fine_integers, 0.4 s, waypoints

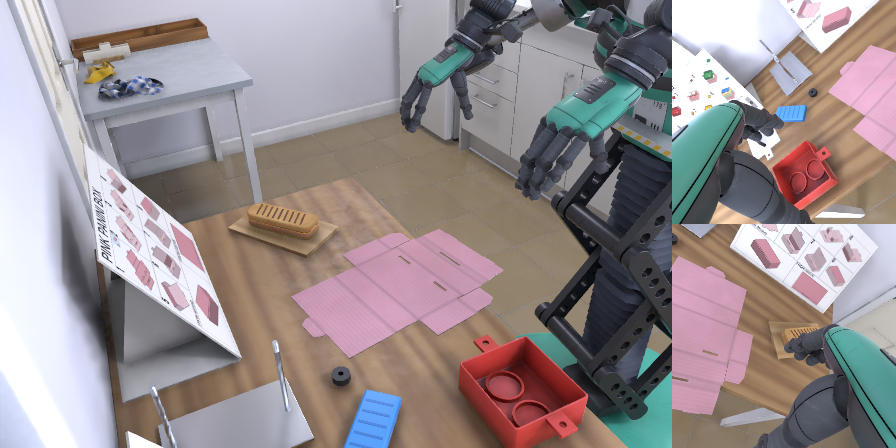R 420 -96 249, 0 0 -100, 100 0 0, 96, tips 15 -12 123, 21 106 124, 4 106 125, -13 107 122, -28 104 102. L 412 263 307, 0 0 -100, -100 0 0, 96, tips 15 12 123, 21 -106 124, 4 -106 125, -13 -107 122, -28 -104 102. Base. Camera 865 825 690, -20 -81 -55, -95 29 -8
41959,-9596,24913,-22206,-22184,49,9600,1494,-1195,12309,2112,10564,12424,394,10618,12530,-1255,10668,12163,-2816,10435,10223,41197,26254,30699,-22205,22199,-72,9600,1506,1200,12308,2109,-10567,12423,398,-10621,12530,-1253,-10690,12154,-2813,-10439,10221,0,0,0

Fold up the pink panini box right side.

41939,-9597,24994,-22207,-22190,37,9600,1493,-1193,12310,2112,10562,12425,393,10616,12531,-1256,10666,12164,-2816,10434,10224,41182,26286,30771,-22202,22194,-71,9600,1506,1200,12308,2109,-10567,12423,398,-10621,12530,-1253,-10690,12154,-2813,-10439,10221,3310,-2496,780
